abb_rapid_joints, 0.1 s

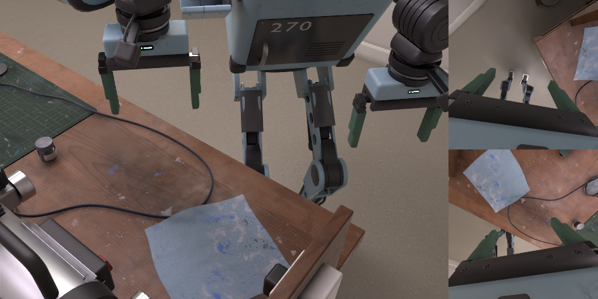R joints 156 63 -102 107 -71 102 -136, 465 -350 999, 0 0 -100, 0 -100 0, 110. L joints 131 16 -85 93 -82 97 -102, 498 26 922, 0 0 -100, 0 -100 0, 110. Torso joints 310. Camera 1017 -307 1406, -73 8 -68, 11 99 0
T_ROB_R: MoveAbsJ [155.8,63.5,-101.8,107.0,-71.1,102.4,-135.9], vmax, fine, tool0;
T_ROB_R: g_MoveTo 110.0;
T_ROB_L: MoveAbsJ [131.2,16.5,-85.1,93.4,-82.0,96.6,-102.2], vmax, fine, tool0;
T_ROB_L: g_MoveTo 110.0;
Set_torso [309.9];

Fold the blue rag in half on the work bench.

T_ROB_R: g_MoveTo 95.0;
